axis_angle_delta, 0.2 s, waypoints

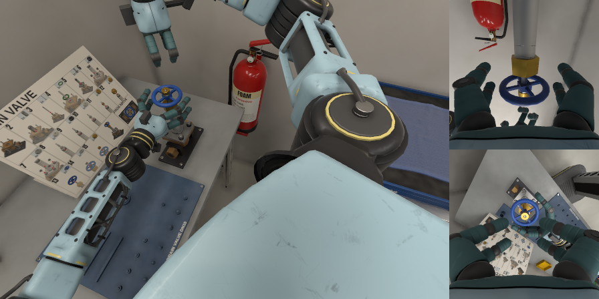R 489 -323 357, 0 -1 -100, -87 50 0, 40, tips 19 -28 112, 19 28 112, -19 28 112, -19 -28 113. L 494 -300 231, 38 -92 -7, 93 38 -1, 104, tips 19 60 131, 19 -60 131, -19 -60 131, -19 60 131. Base. Head -52 58. Camera 97 -57 668, 32 -42 -85, -79 -61 0

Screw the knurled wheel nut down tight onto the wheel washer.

right position: 0.0 0.0 0.0; gripper: 3.9; thumb: 0.0 0.0 0.0; index: 0.0 0.1 0.0; middle: 0.0 0.0 -0.1; ring: 0.0 0.0 -0.1
left position: 0.0 0.0 0.0; rotation: 0.25 -0.01 0.97 0.4; gripper: 10.4; index: 0.0 0.1 0.0; middle: 0.0 0.1 0.0; ring: 0.0 -0.1 0.0
base: 0.0 0.0 0.0
head: 0.6 -0.2
